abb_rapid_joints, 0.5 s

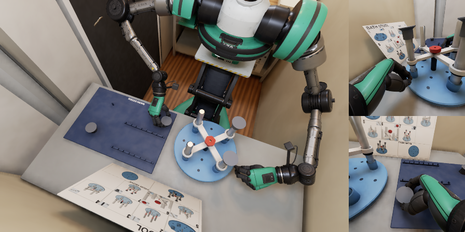R joints 57 72 -93 130 6 -42 116, 400 -141 27, 11 49 -87, 98 -21 0, 28, tips 15 24 124, 24 67 125, 6 66 124, -10 41 65, -21 39 59. L joints 18 45 -9 89 101 -68 -36, 481 231 82, -13 -54 -83, -74 61 -28, 0, tips 16 -45 123, 23 -51 125, 6 -48 124, -10 -43 56, -22 -42 51. Torso joints 277. Base. Camera 715 36 804, -42 -17 -89, -43 90 2
T_ROB_R: MoveAbsJ [56.7,72.0,-92.9,129.9,5.8,-42.4,116.2], vmax, fine, tool0;
T_ROB_R: g_MoveTo 27.6;
T_ROB_R: Set_thumb [14.6,23.6,123.9];
T_ROB_R: Set_index [24.1,66.7,125.2];
T_ROB_R: Set_middle [6.2,65.7,124.5];
T_ROB_R: Set_ring [-10.1,40.5,64.6];
T_ROB_R: Set_little [-21.3,39.0,58.6];
T_ROB_L: MoveAbsJ [17.7,44.5,-9.3,89.0,100.8,-68.2,-36.4], vmax, fine, tool0;
T_ROB_L: g_MoveTo 0.0;
T_ROB_L: Set_thumb [15.9,-44.8,123.0];
T_ROB_L: Set_index [23.2,-51.4,125.0];
T_ROB_L: Set_middle [6.1,-47.6,123.6];
T_ROB_L: Set_ring [-10.1,-42.6,55.8];
T_ROB_L: Set_little [-21.7,-41.6,50.8];
Set_torso [277.4];
Set_base [0.0,0.0,0.0];

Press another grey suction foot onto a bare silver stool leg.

T_ROB_R: MoveAbsJ [59.3,74.4,-91.4,133.8,11.5,-44.2,112.7], vmax, fine, tool0;
T_ROB_R: g_MoveTo 11.5;
T_ROB_R: Set_thumb [18.6,55.0,112.4];
T_ROB_R: Set_index [21.2,48.4,119.0];
T_ROB_R: Set_middle [5.4,50.3,118.4];
T_ROB_R: Set_ring [-10.0,40.5,59.4];
T_ROB_R: Set_little [-20.5,39.5,55.0];
T_ROB_L: MoveAbsJ [17.7,44.6,-9.3,89.0,100.8,-68.2,-36.4], vmax, fine, tool0;
T_ROB_L: Set_thumb [17.5,-60.3,115.8];
T_ROB_L: Set_index [20.9,-42.3,121.0];
T_ROB_L: Set_middle [5.3,-42.0,120.8];
T_ROB_L: Set_ring [-10.5,-42.1,55.8];
T_ROB_L: Set_little [-21.3,-41.4,51.1];
Set_base [0.1,0.1,0.0];
